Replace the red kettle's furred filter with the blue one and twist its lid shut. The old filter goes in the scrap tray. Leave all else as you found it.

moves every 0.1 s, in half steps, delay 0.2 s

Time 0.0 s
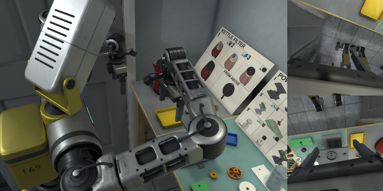C540 R525655410500600500459500591110e539612340 L473672468500600500541500409110e405606489

hold
R500494500 L500494500
R500480500e500482500 L500480500e500482500
R500464500e500464500 L500464500e500464500
R500454500e500454500 L500454500e500456500
R500454500e500456500 L500454500e500456500
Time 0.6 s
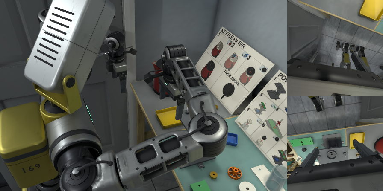C540 R525652411500600500459500591110e539610340 L473669468500600500541500409110e405604489

R500460500e500458500 L500460500e500458500
R500476500e500470500 L500476500e502466501
L500492500
hold
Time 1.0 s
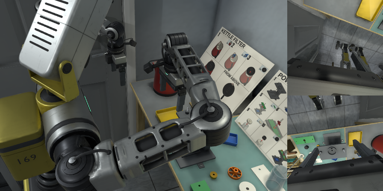C540 R525643410500600500459500591110e539600341 L473660468500600500541500409110e405595489

hold
hold
hold
hold
hold
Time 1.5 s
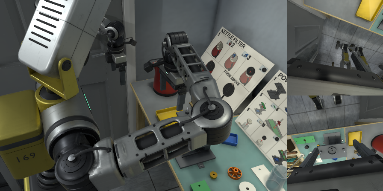C540 R525642410500600500459500591110e539599340 L473660468500600500541500409110e405593489

L499498502498498499500
L500498504
L500496504497496497500
L499494506497496497500e487508499
L499494508496496498500e487504499
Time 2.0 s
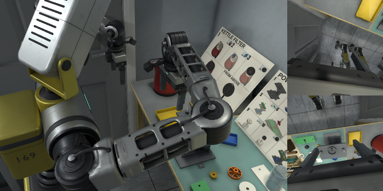C540 R525642410500600500459500591110e539599340 L473659469500600499542499409110e404594489

L501494507495494498500e487510501
R500500500 L501494507494494495500e485518500
L501494507492494494500
L504492506490494493500e482524501
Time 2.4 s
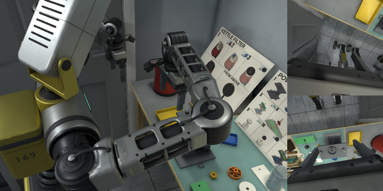C540 R525642410500600500459500591110e539599340 L473658471503600496545495411110e402596489

L504492506490496493500e485522500
L505492504490496493500
L508492501488496492500
L512492499486498492500e497532503
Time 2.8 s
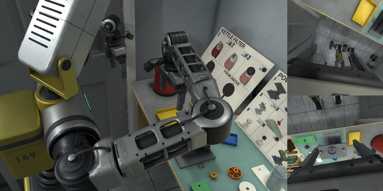C540 R525642410500600500459500591110e539599340 L474656472508599489548487413110e398602489

L512492497486500492500e500538504
L516490494484502491500e506542507
L520488489484504491500e510540507
L523488488484508491500e515540507
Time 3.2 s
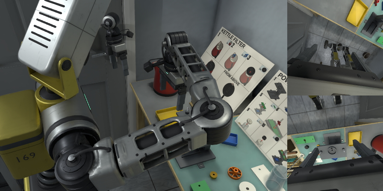C540 R525642410500600500459500591110e539599340 L476654471515596478548473416110e397609490

L524486485484510491500e522538510
L529484480484512491500e530534511
L531482479486514492500e534526511
L533478475488516492500e543524511
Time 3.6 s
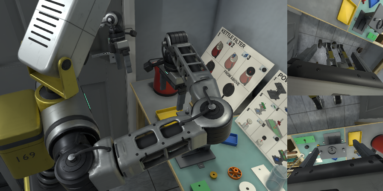C540 R525642411500600500459500591110e539598340 L482651468520592465540460418110e400618491

L532474473491518491500e546518510
L533472471493520492500e549514509
L533468471494522493500e553504508
L534466469496524494500e556496507
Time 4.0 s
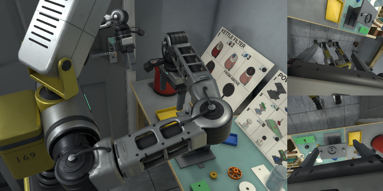C540 R525642410500600500459500591110e539599340 L488647464521587456529452417110e409623493

L530464467498524495500e557486506
L527462468502524495500e553478504
L524460471506524496500e554470502
L522460470508524497500e555464500
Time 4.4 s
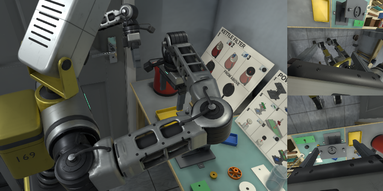C540 R525642411500600500459500591110e539599340 L495640457516585450511448415110e421623495

Re500500500 L519460471510522498500e550458496
L518460475512520499500e547454493
L514460478513520499500e544446489
L512458479515518500500e534440487
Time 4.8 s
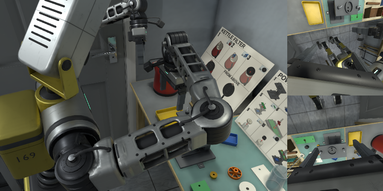C540 R525642410500600500459500591110e539599340 L500630450508588454493454411110e433615495

L508458482517516501500e529440484
L507460485518514499500e523440482
L505462489520512500500e520442480
L502462490520508500500e516444479
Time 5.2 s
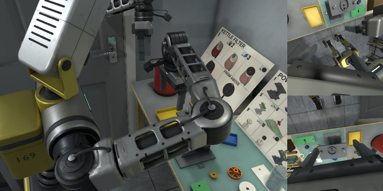C540 R525642410500600500459500591110e539599340 L503620445502593464481465408110e442602492

L501464492517506501500e508444477
L498464495517506501500e504446476
L497466497518504499500e503448475
L497468497517502501500e500454476
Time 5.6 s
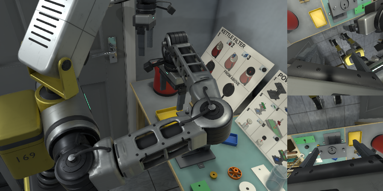C540 R525642410500600500459500591110e539599340 L503612444500597478475478406110e445589487

L496470498515502500500e499458478
L496472500513502499500e496462479
L496474500513500499500e494466480
L496478500511498500500e495472482
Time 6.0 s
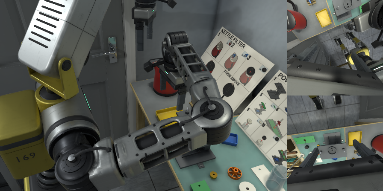C540 R525642410500600500459500591110e539599340 L502605443499600490473490404110e445579482

L497482501509500500500e494476484
L497486501507500499500e495480487
L497488501504500500500e496486489
L498492499504498500500
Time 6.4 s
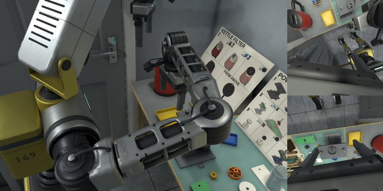C540 R525642410500600500459500591110e539599340 L502600443500600498473498404110e444572478

L500496500
L500498500500500500500
hold
hold
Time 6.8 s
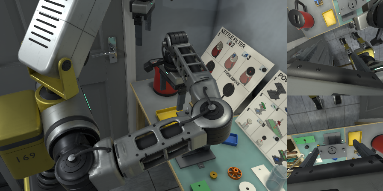C540 R525642410500600500459500591110e539599340 L501599443500600501474501403110e443570476

B501500502
B503500513
B507500531
L498502504 B510500547
R498500504 B513501556
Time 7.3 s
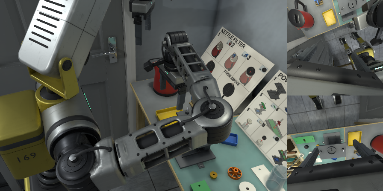C540 R525642412500600500458500591110e540599342 L501599444500600500475500403110e442570477

B513501555
B511501547
B507500532
R501500498 B503500515
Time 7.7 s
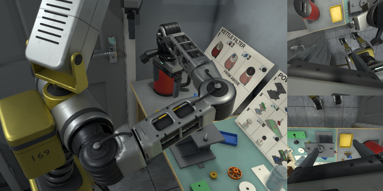C540 R521642428500600500444500583110e546599361 L492599456500600500491500400110e429570479

B505500510
L501498498 B514500521
B524501538
B533502552
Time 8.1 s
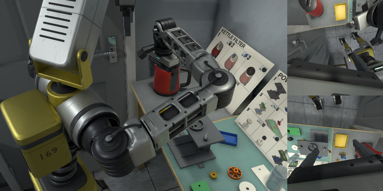C540 R519642434500600500439500579110e549599370 L488599461500600500497500400110e423570479

B539502562
R499500502 B542502567
B542502568
L497500501 B540503565
